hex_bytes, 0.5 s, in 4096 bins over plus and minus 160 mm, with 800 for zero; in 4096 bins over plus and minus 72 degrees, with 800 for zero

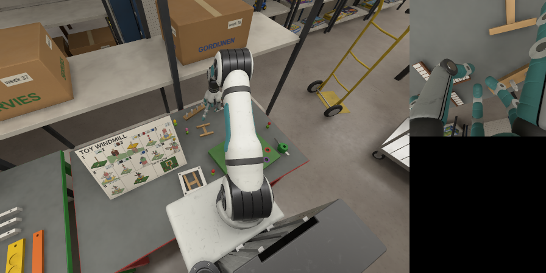R 51 803 748, -1 100 0, -67 0 74, 28, tips 0 -22 147, 113 -36 129, 13 18 147, -13 18 147, -112 -36 130. Base. Camera 888, 0 83 55, 100 0 0

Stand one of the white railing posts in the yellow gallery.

80F8047FB800800800D1A800800800800800800800800800800800800800800800B66C667FC
